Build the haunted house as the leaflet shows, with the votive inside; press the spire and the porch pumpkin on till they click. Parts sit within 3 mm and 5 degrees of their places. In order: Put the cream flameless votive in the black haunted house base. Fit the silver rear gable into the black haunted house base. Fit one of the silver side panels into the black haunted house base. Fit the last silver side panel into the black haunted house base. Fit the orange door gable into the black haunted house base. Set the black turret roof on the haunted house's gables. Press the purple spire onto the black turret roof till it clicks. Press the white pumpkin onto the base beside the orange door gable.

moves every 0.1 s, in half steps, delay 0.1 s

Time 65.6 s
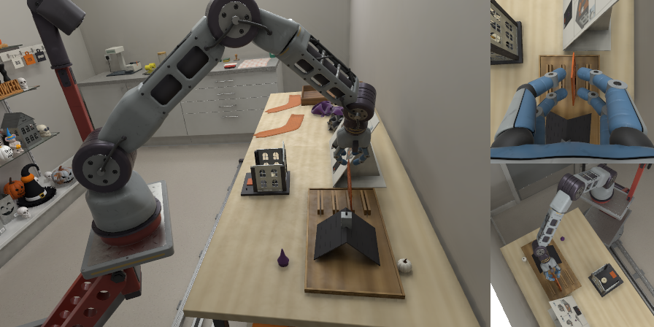C527 R570619484505587550599502486016t518484647i518516646m482516647r482484646e495505438

R500544500
R500544500
R502534501
R502522501
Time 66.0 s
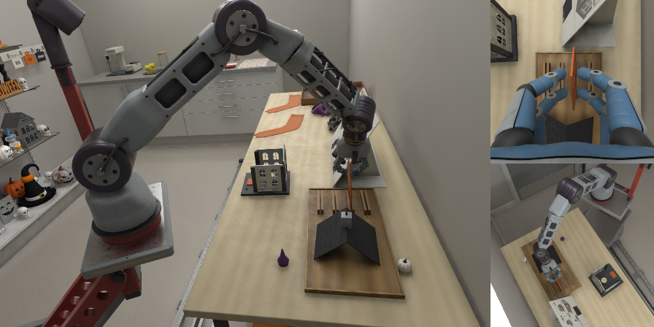C527 R570627485505587550599502486016t518484647i518516646m482516647r482484646e498509438

R500508500
hold
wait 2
Rt500505500i500497500m500496500r500503500
Rt500506500i500495500m500495500r500504500
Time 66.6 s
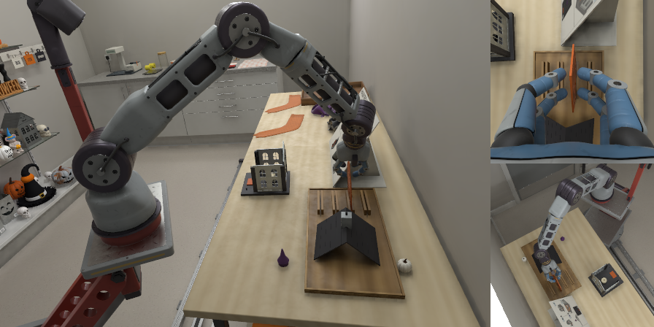C527 R570629485505587550599502486016t518484647i518516646m482516647r482484646e499511439

Rt500506500m500495500r500504500
Rt500506500i500495500m500494500r500505500
Rt500506500i500495500m500494500r500505500
Rt500506500i500495500m500494500
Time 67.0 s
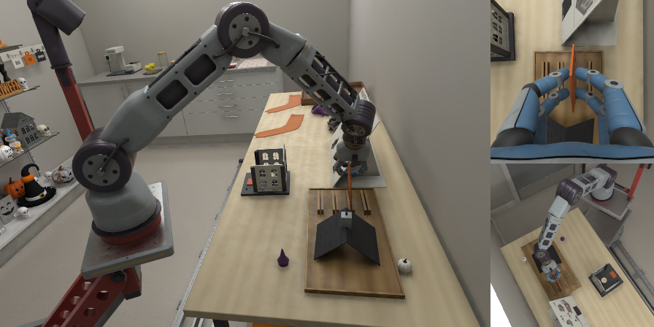C527 R570629485505587550599502486004t518490647i518511647m482511647r482488646e499511439

Rt500501499i500495500m500499499r500505500
Ri500500499r500505500
R500496500502500501500t500506498i500496498m500494498r500502499
R500486500t500511496i500489495m500486495r500509495
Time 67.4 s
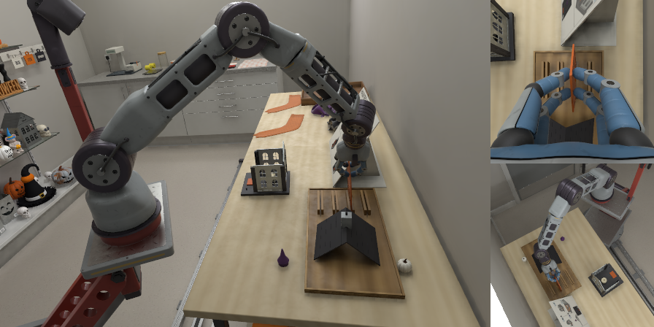C527 R570629485505587550599502486001t518492647i518508647m482509647r482492647e499511439

R500470500t500515493i500481491m500479490r500515491
R498452499t500516492i500478489m500477488r500518490
R498448499r500517491
R498460499m500479489
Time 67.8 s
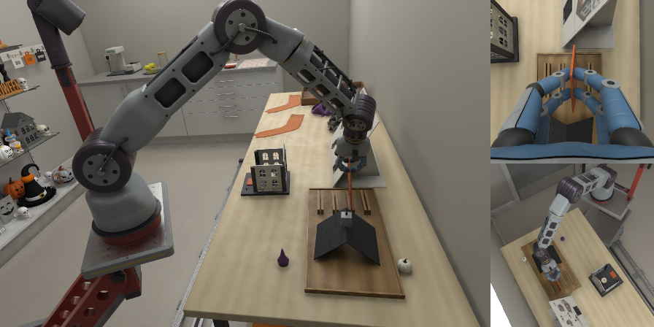C527 R570623485505586550599502486000t518494647i518508646m482507647r482493646e497508438

R500478500
hold
hold
hold
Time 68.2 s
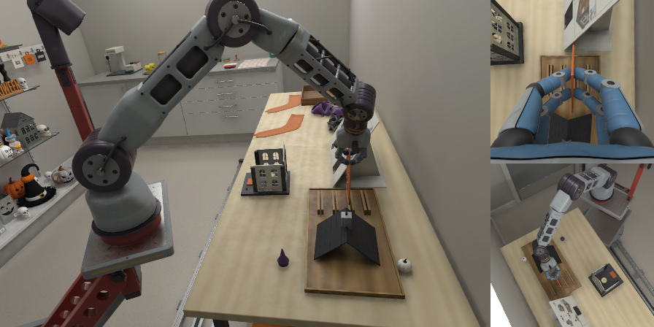C527 R570618484505586550599502486000t518494647i518508646m482507647r482493646e495504438

R497480501
R490460502
R463436502
R433428501
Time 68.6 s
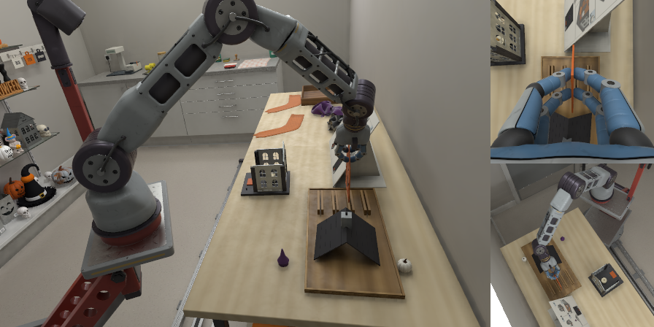C527 R569614485505586550599502486000t518494647i518508646m482507647r482493646e493502437

R402434501500498500500
R383456503
R373470505500496500500
R371472508
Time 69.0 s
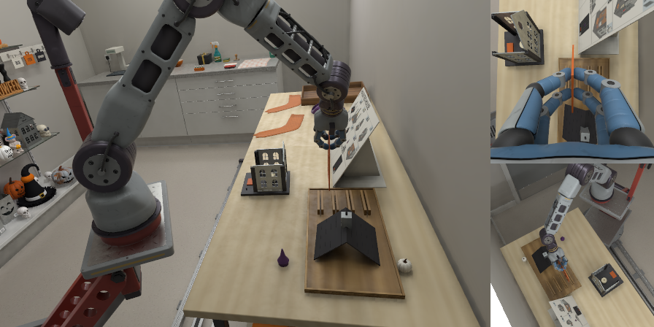C527 R551602485505586550599502486000t518494647i518508646m482507647r482493646e477487436

R375472519
R378472536499498502500
R387472554499496502500
R397470570500496500500
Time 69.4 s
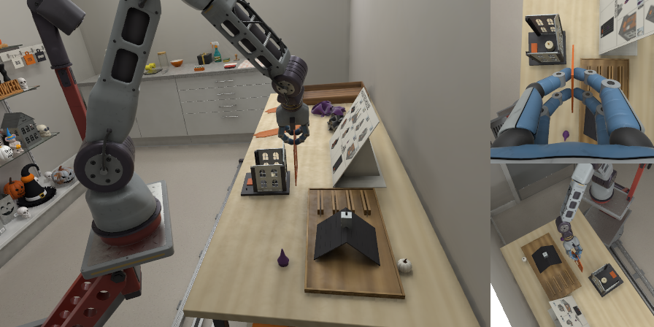C527 R525596489505586550599501488000t518494647i518508646m482507647r482493646e458475436

R411470588
R422470600500498500500
R435474611
R444476615502496501500
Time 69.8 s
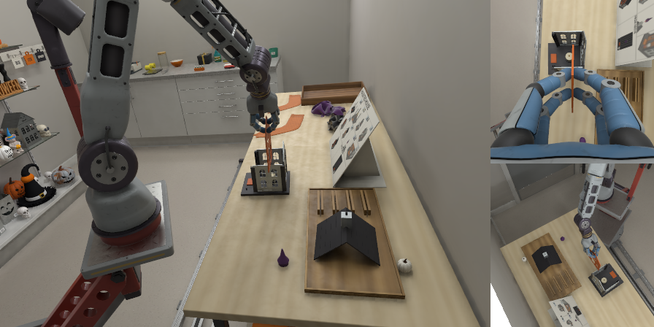C527 R505590506505587550599501489000t518495647i518508646m482507647r482493646e444470440

R449484613
R453498606
R464526583
R478550554
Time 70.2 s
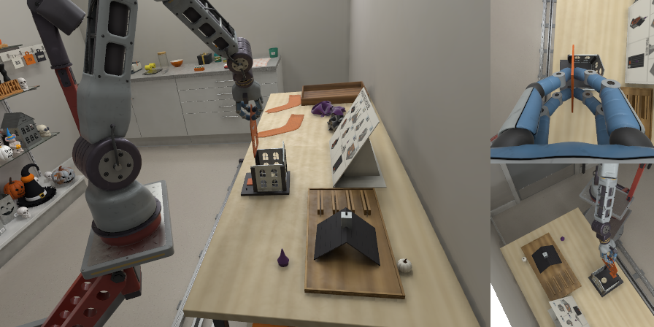C527 R494587529503586550600501491000t518495647i518508646m482507647r482493646e440470449

R489552523
R496536509
R500516500
hold
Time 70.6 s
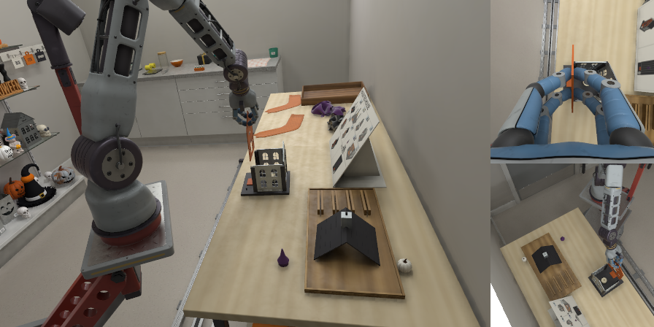C527 R491596536503586550600501491000t518495647i518508646m482507647r482493646e444474456

hold
hold
hold
hold
hold
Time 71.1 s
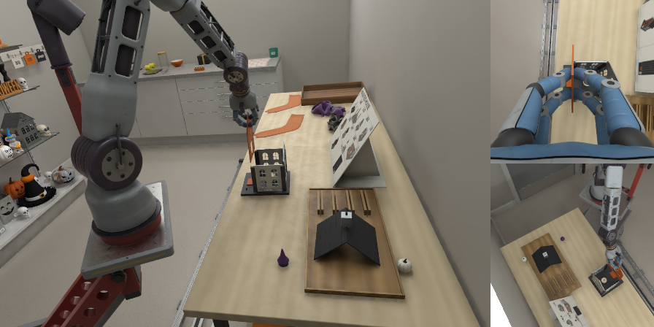C527 R491597536503586551600501491000t518495647i518508646m482507647r482493646e445474457

R500502500
R501504498501498498500
R500508496
R500510496501500498500
R499516497
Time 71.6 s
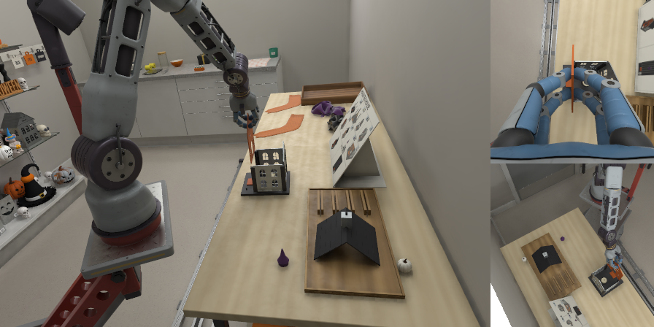C527 R491598536504586551600501492000t518495647i518508646m482507647r482493646e445474457

R501520498m500480490r500518491
R501532498
R501548498
R500564500
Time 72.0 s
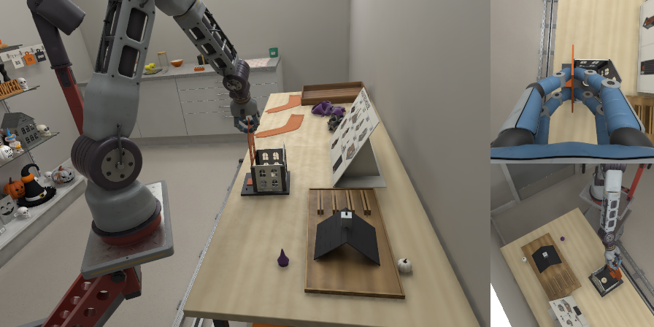C527 R491604535504586551600500492000t518495647i518508646m482507647r482493646e447476459

R500574500
R500578500
R500578500
R500564500
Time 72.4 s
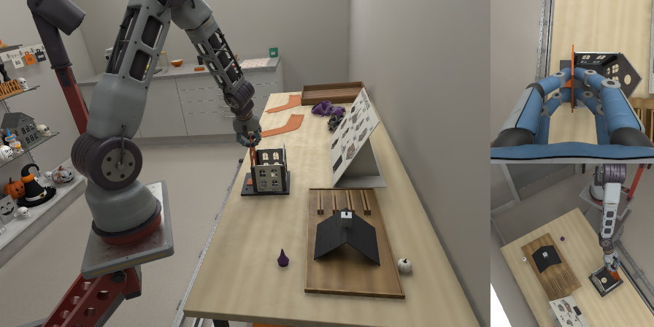C527 R491619535504586551600500492000t518495647i518508646m482507647r482493646e455483467

R500546500
R500524500
R500512500
hold
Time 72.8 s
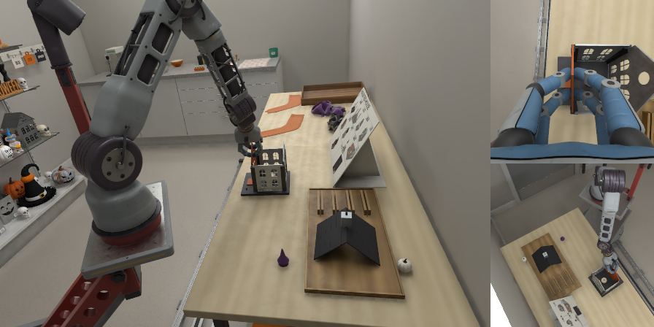C527 R491628535504586551600500492000t518495647i518508646m482507647r482493646e460489472

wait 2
Rt500507497i500489495m500490496r500509496
Rt501500500i500499500m500499500r500501500
Rt500499500i500501500m500501500r500499500
hold
Rt500500499i500501499m500501499r500499499
Rt500499499
Rt500495500i500505500m500505500r500495500
Rt500490500i500508500m500508500r500491501
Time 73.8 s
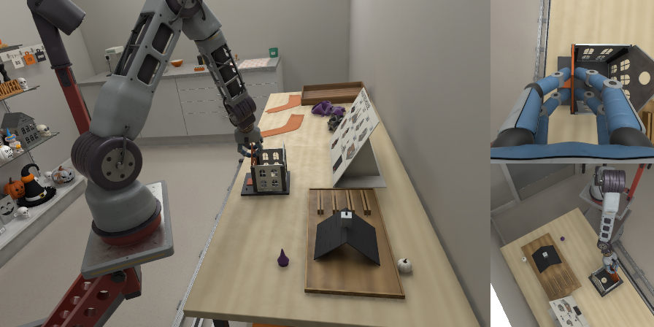C527 R491628535504586551600500492002t519492647i518510646m482509647r482491646e460489473

Rt500492500i500507500m500506500r500492501
Rt500496500i500503500r500496501
hold
Ri500499500
